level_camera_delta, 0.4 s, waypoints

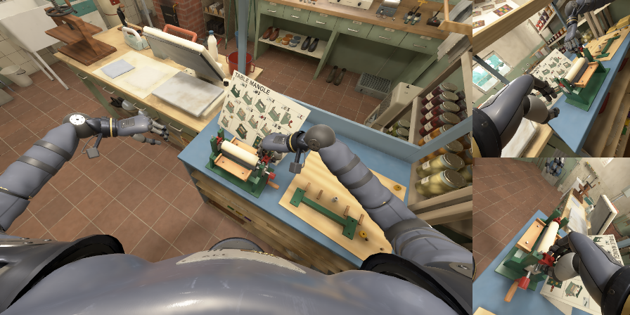R 114 543 329, -5 100 6, -85 -7 52, 18, tips 15 30 124, 21 63 125, 4 63 126, -12 63 122, -28 71 111. L -275 496 379, 41 90 15, -84 43 -32, 20, tips 15 -30 125, 24 -64 126, 7 -64 126, -10 -40 66, -22 -39 59. Base. Camera 747, 0 85 52, 100 0 0

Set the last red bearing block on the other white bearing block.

R500524500499500499485t501511497i500493498m500495498r500500500l500499500 L500500500500500500501t500501500i500500500m500500500r500500499l500500500 B500500500
